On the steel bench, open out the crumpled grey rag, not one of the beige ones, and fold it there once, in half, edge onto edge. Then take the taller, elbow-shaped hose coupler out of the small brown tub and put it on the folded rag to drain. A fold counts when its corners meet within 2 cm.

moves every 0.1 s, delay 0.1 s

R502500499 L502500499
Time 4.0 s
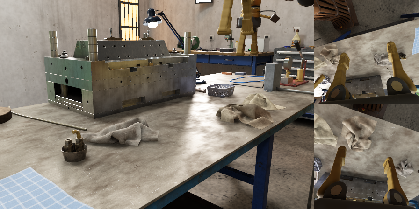C514 R584514497500600500430500428100e655454526 L547497413501600500430501428100e621415412

R501502499 L501501499
R501508499e493517499 L501508499e485512508
R501517499e493526499 L501517499e485521508
R502525498e493534499 L501525498e485528509
R501530498e492537500 L501530498e483530509
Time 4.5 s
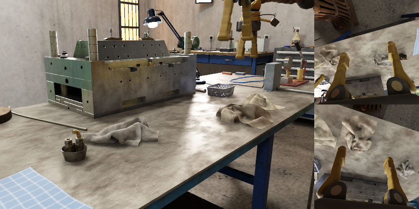C514 R584518498500600500430500428100e655457526 L547501413501600500430501428100e621418412

R502530499e492537501 L501530499e483530509
R501529499e493536500 L501528499e484529509
R501525499e493535500 L501525499e486529508
R501524499e493534499 L501524498e486529508
R501523499e494534499 L501523498e487529508
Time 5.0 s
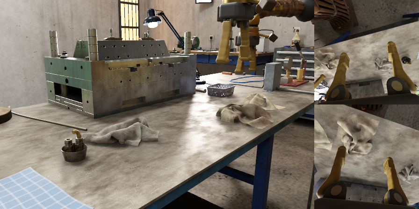C514 R584530497500600500430500428100e655469526 L547514413501600500431501428100e620429412

R502518499e494531498 L501518499e489529508
R502510499
hold
hold
hold
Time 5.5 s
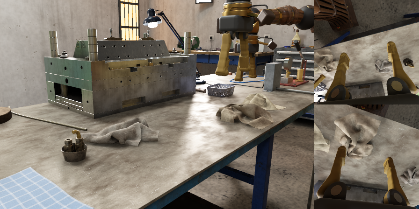C514 R584536497500600500430500428100e655477526 L547520413501600500431500428100e621438412

hold
hold
hold
R501500497499504501460 L498502501501499501460
R502500496497509501460 L495506504501497503500
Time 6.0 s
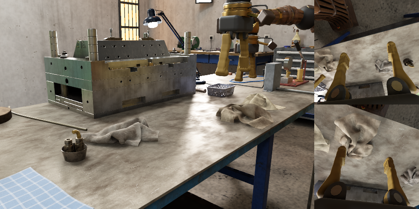C514 R584536497500600500430500428100e655477526 L547520413501600500431501428099e621438412

R503501493495517502460 L489511509502494505500
R504501492493523502460 L484515513503492507500
R504501490491528503471 L480517517504491509500
R504501489490531503500 L478519518505490510500
R504501489490532504500 L477520519505489511500
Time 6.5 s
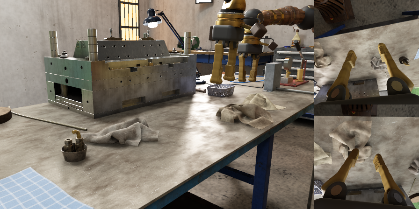C514 R585537495496600491412492453040e657477528 L541526418492600503438498421060e617439415

R504501489490532504500 L476520519505489511500
R503501489490532504500 L476520519505489511500e474513523
R503501489490532503500 L477520519505489510500e474514523
R504502489490532503500 L477520518505489510500e474515523
R504501489490533504500 L477520519505490511500
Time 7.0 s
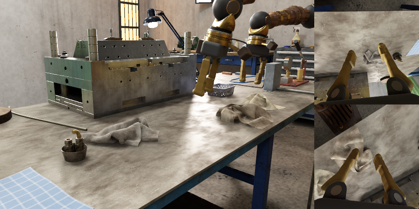C514 R586538490483597482401483501040e664475531 L530535427476597508453495412060e612442420

R504501489490533504500 L476520519505490511500
R504501489489533504500 L477520519505489511500
R503501490489532503500 L476520518505489511500
R503501490489532503500 L477519519505489511500
R503501490490532503500e505487492 L477519518505490511500
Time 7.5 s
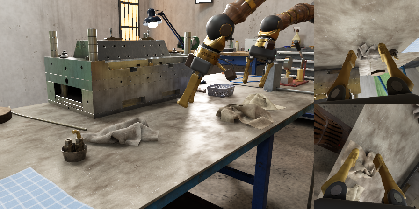C514 R587539486468592479415482550040e670470532 L519544436460591509468495405060e604446426

R504501490490533504500e504483488 L477519518505489510500
R504501490490532504500e502482485 L478519517505490510500
R504501491491529503500e500483484 L479518516505490509500
R503500493493523502500 L484515512504492508500
R502500494495517502500 L488510507503494506500
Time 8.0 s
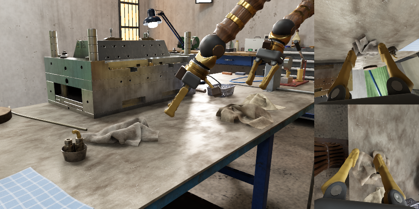C514 R588540483455588484448489585040e674460524 L509552444447584507484499401060e595451430

R502500496497510501500 L494505503
L498502500
hold
hold
hold
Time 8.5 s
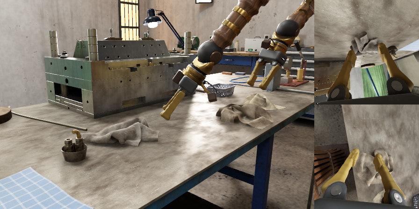C514 R588540482452587487459491591040e675455519 L507554446443582507488500401060e592453431

hold
hold
hold
R502499497 L502499496
hold
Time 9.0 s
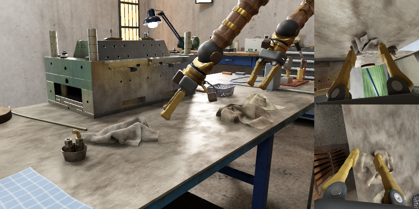C514 R588540482452587486459491591040e675455519 L507554446443582507488500401060e591453430

hold
L501500497
hold
hold
L497508497
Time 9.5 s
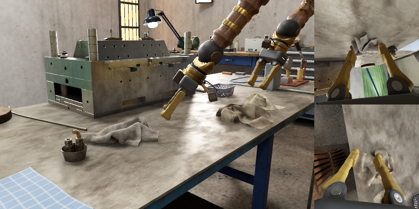C514 R588539481452587486458491591040e675455519 L507554446443582507488500401060e592452430

L493516498
L487529498
L483536499
L482537499
L483533498
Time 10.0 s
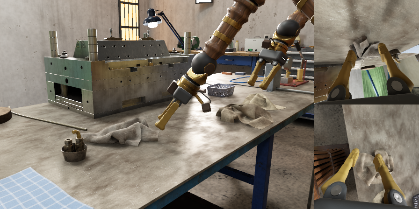C514 R588539481452587486458491591040e675455519 L502564446443582507488500401060e582456428

L487524498
L492515498501500501475
L496507498
L498503497500500500460
L499501497500499500462
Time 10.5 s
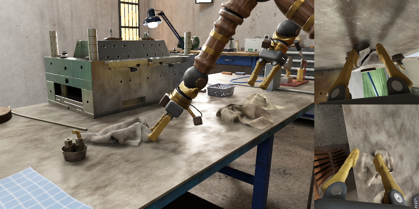C514 R588539481452587486458491591040e675455519 L497572447443582507488500401040e571463425

L499500497500499500490
L500500496500500500494
L500500496500500500495
hold
L501500496500500500495
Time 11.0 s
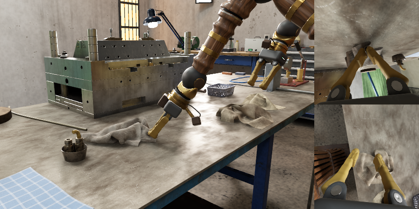C514 R588539481452587486458491591040e675455519 L496572447443582507488500401002e571464426

hold
hold
hold
hold
hold
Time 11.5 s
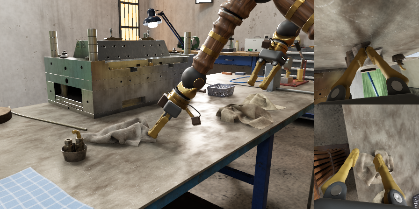C514 R588540481452587486458491591040e675455519 L496572447443582507487500401002e570464426

hold
hold
hold
L502501495500499500500e497513512
L503501495e493511505
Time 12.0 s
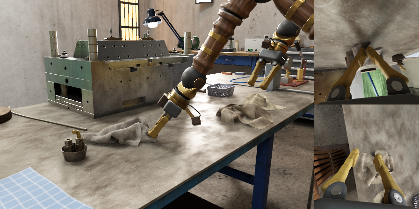C514 R588540481452587486458491591040e675455519 L496572447443582507487500401002e570464426

L503502495e488510497
L503502496e483510489
L503502496e479512481
L503501496e475514475
L502500497e473517469
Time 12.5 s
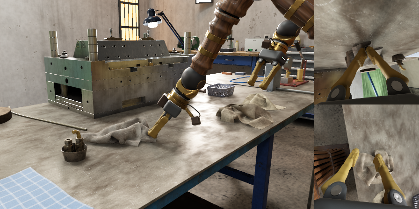C514 R588540481452587486458491591040e675455519 L496573447443582507488500401002e565464417

L502499498500500501500e471521466
L501499498e471525464
R502499499500501501500 L503496501e476524473
R504499501 L506493505
R506498504499502502500 L513486514500500499500
